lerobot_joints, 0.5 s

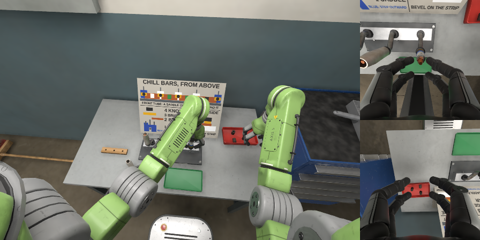R joints 12 -23 82 54 119 149 16, 464 -281 1041, 0 0 -100, -1 100 0, 39, tips 18 -27 146, 18 28 146, -18 28 147, -18 -27 146. L joints -30 -13 73 43 133 129 -108, 459 -17 982, 0 0 -100, -1 -100 0, 24, tips 19 20 147, 18 -20 146, -18 -20 147, -18 20 146. Torso joints 830. Base. Head 5 55. Camera 105 5 1666, 57 5 -82, 9 -100 0
{"right_j1.pos": 12.3, "right_j2.pos": -23.3, "right_j3.pos": 82.4, "right_j4.pos": 54.1, "right_j5.pos": 118.7, "right_j6.pos": 149.4, "right_j7.pos": 16.1, "right_grip.pos": 31, "right_thumb_x.pos": 18.1, "right_thumb_y.pos": -27.2, "right_thumb_z.pos": 146.2, "right_index_x.pos": 18.4, "right_index_y.pos": 27.9, "right_index_z.pos": 146.4, "right_middle_x.pos": -18.4, "right_middle_y.pos": 27.9, "right_middle_z.pos": 146.6, "right_ring_x.pos": -18.4, "right_ring_y.pos": -27.5, "right_ring_z.pos": 146.4, "left_j1.pos": -29.6, "left_j2.pos": -12.7, "left_j3.pos": 73.0, "left_j4.pos": 42.9, "left_j5.pos": 133.2, "left_j6.pos": 129.4, "left_j7.pos": -107.6, "left_grip.pos": 19, "left_thumb_x.pos": 18.6, "left_thumb_y.pos": 19.5, "left_thumb_z.pos": 146.7, "left_index_x.pos": 18.4, "left_index_y.pos": -20.2, "left_index_z.pos": 146.4, "left_middle_x.pos": -18.4, "left_middle_y.pos": -20.2, "left_middle_z.pos": 146.7, "left_ring_x.pos": -18.4, "left_ring_y.pos": 19.8, "left_ring_z.pos": 146.3, "t1.pos": 829.6, "forward.pos": 0.0, "left.pos": 0.0, "turn_left.pos": 0.0, "pan.pos": 4.9, "tilt.pos": 54.9}

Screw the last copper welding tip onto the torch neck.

{"right_j1.pos": 12.3, "right_j2.pos": -23.3, "right_j3.pos": 82.4, "right_j4.pos": 54.2, "right_j5.pos": 118.7, "right_j6.pos": 149.4, "right_j7.pos": 16.1, "right_grip.pos": 31, "right_thumb_x.pos": 18.1, "right_thumb_y.pos": -26.4, "right_thumb_z.pos": 146.1, "right_index_x.pos": 18.4, "right_index_y.pos": 27.6, "right_index_z.pos": 146.4, "right_middle_x.pos": -18.4, "right_middle_y.pos": 28.1, "right_middle_z.pos": 146.6, "right_ring_x.pos": -18.4, "right_ring_y.pos": -27.7, "right_ring_z.pos": 146.4, "left_j1.pos": -30.4, "left_j2.pos": -9.5, "left_j3.pos": 68.5, "left_j4.pos": 45.3, "left_j5.pos": 131.7, "left_j6.pos": 131.7, "left_j7.pos": -86.3, "left_grip.pos": 19, "left_thumb_x.pos": 18.6, "left_thumb_y.pos": 19.3, "left_thumb_z.pos": 146.8, "left_index_x.pos": 18.4, "left_index_y.pos": -20.3, "left_index_z.pos": 146.4, "left_middle_x.pos": -18.4, "left_middle_y.pos": -20.1, "left_middle_z.pos": 146.8, "left_ring_x.pos": -18.4, "left_ring_y.pos": 19.8, "left_ring_z.pos": 146.0, "t1.pos": 829.6, "forward.pos": 0.1, "left.pos": 0.0, "turn_left.pos": 0.0, "pan.pos": 5.0, "tilt.pos": 54.9}
